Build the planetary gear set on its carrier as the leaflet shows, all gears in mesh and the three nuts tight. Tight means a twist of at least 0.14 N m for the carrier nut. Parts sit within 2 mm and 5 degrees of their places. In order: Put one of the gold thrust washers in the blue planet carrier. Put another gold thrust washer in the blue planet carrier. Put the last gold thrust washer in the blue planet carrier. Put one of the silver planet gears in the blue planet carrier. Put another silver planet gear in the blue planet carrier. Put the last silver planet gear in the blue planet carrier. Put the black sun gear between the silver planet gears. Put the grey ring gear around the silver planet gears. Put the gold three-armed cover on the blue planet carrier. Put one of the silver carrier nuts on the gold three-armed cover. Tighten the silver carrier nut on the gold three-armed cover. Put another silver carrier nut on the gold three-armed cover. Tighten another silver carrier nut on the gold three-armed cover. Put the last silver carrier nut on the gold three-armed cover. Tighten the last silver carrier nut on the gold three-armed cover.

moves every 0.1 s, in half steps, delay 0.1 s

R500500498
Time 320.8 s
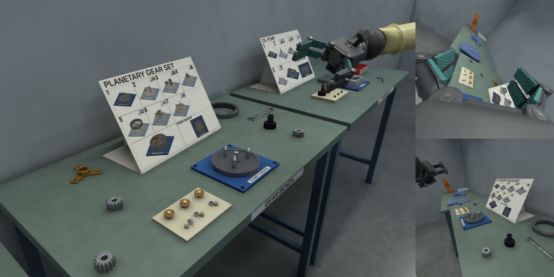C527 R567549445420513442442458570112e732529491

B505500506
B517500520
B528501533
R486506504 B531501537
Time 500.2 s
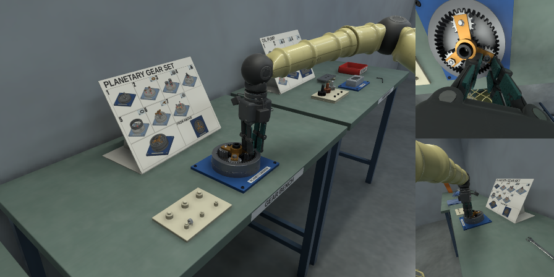C527 R537613466500600500581500559021e647541511

R519500509500400500500e522524511
R516500516500400500500e524522511
R509498519500402500500e515520508
R503500522500402498500
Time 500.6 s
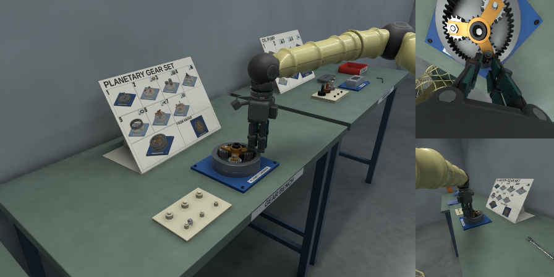C527 R540613469499600500527500596021e650545513

R499500522500404498500
R495500521500404500500
R491500519500404500500e499518504
R486500518500404500500e492520503
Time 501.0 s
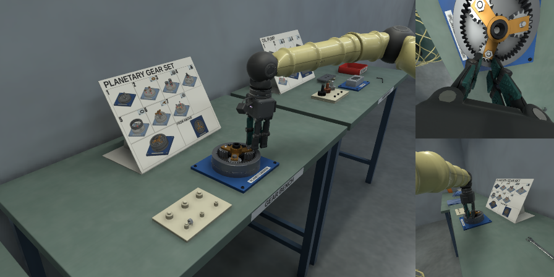C527 R539613474500600500455499589021e652548514

R482500517500404500500e490516501
R481500509500402500500e486512500
R478500501500402500500e480512499
R477500495500402500500e475512497
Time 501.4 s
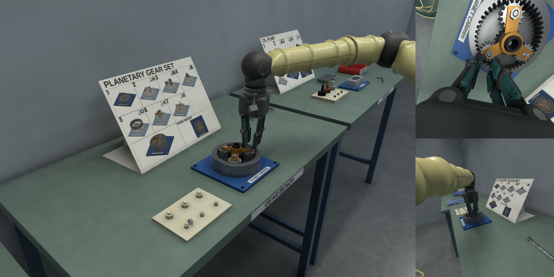C527 R536613477500600500407500536021e650552515

R481502491500400500500
R484498488500412500500
R493498491500450500500
hold
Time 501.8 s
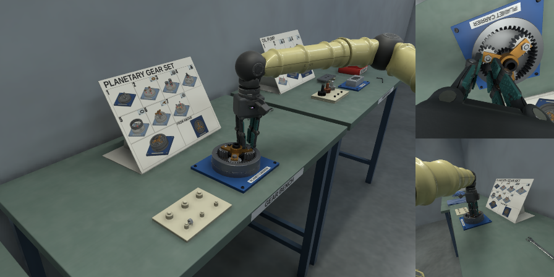C527 R532613475500600500405500470021e645554514

R500500500500498500500
hold
hold
hold
R502500500500506500479
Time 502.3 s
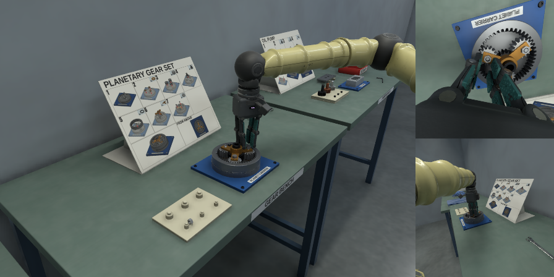C527 R531613475500600500406500467021e645554514

R502500500500518500500
R508498501502550500500
R514498500502582500500e514492502
R516498498500596500500e514496502
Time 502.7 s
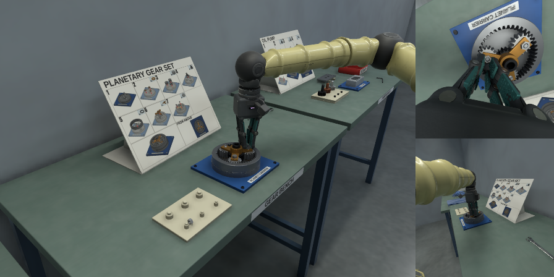C527 R533613475500600501400500493012e646553514

R516498496500600500500e512492500
R513498494500598500500e512488500
R513498490500598500500e508486499
R511498488500598500500e506484497
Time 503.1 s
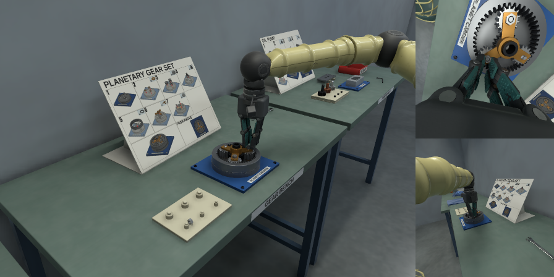C527 R536614474500600500423500564012e649551514

R508498487500598500500e504486497
R506498485500600500500e499486496
R502498486500600500500e497486496
R500498484500598500500
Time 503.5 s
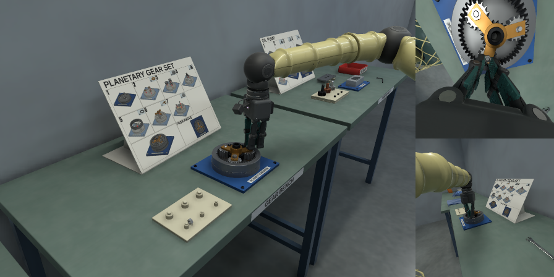C527 R538614471500600500488500599012e649548514

R496498484500598500500
R494498487500598500500
R490498487502600500500e487480492
R488498489502600500500e485486492
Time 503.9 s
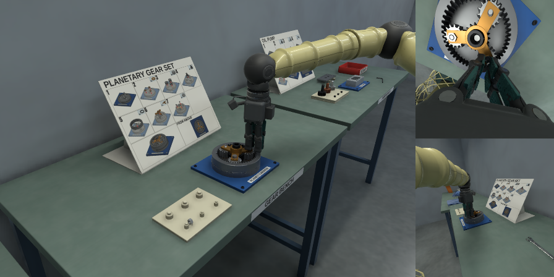C527 R537614468500600500558500581012e647543512

R487498492500594500500
R491498495500566500500
R496498499502528500514
R508498501502472500509
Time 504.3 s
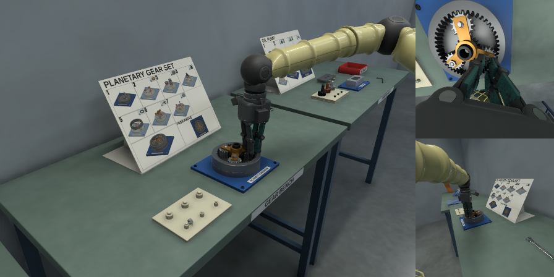C527 R535614466500600500593500536012e645540511

R518498502500424500500
R521500503498404500500e522526513
R519500507500400500500
R516502516500402500500
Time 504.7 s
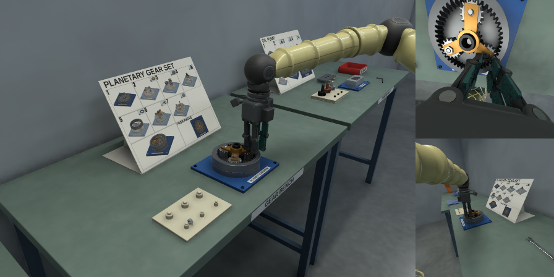C527 R538613466500600500568500573021e648543512

R509500519500402500500
R503500522500402500500e511520507
R499500522500404498500e507522507
R495500521500406498500e503518506
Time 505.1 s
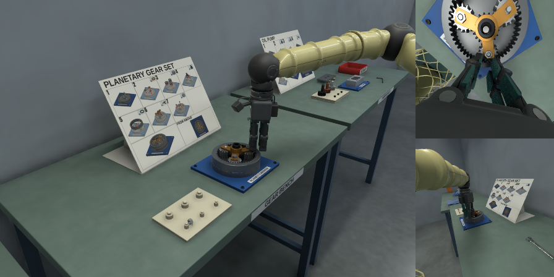C527 R540614471500600501490499600021e652548514

R491500519500404500500e496514503
R486498516500404500500e496514503
R484498514500404500500e490514501
R481500511500402500500e486512500
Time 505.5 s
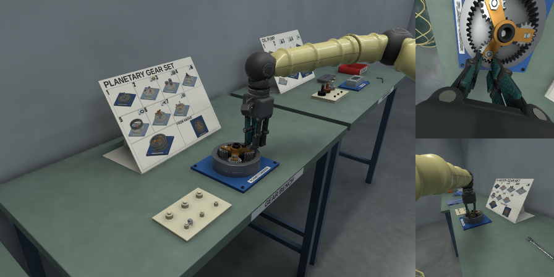C527 R538613476500600500426500568021e651552515

R476500503500402500500e482510498
R477500495500402500500e477510497
R480500489500400500500e477510497
R484500488500410500500e484506498
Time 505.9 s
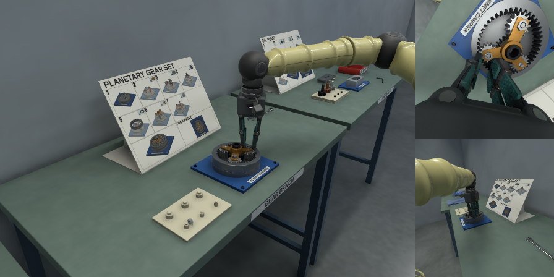C527 R533614476500600500400500499021e646554514

R491500493500450500500e492502499
R497500496500486500500e498502500
hold
hold
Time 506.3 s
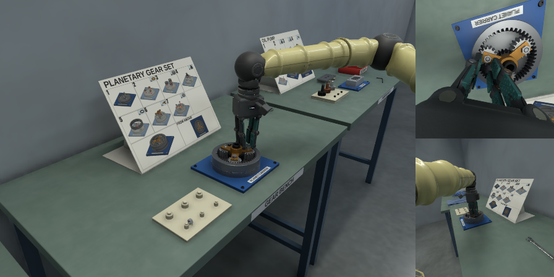C527 R531614475500600500406500467021e645554514

R502500500500506500479
R502500500500518500500
R508498501500550500500
R514498502502582500500
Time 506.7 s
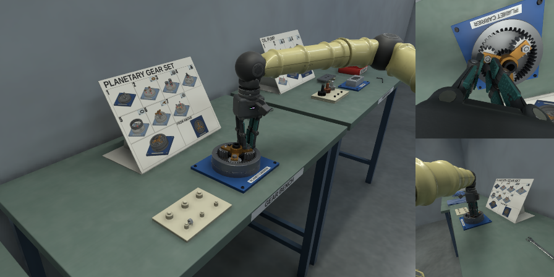C527 R532614475500600500402500478013e646553514

R516498500502596500500e512492500
R516498496500600500500e512492500
R513498494500600500500e512488500
R513498490500600500500e508488499
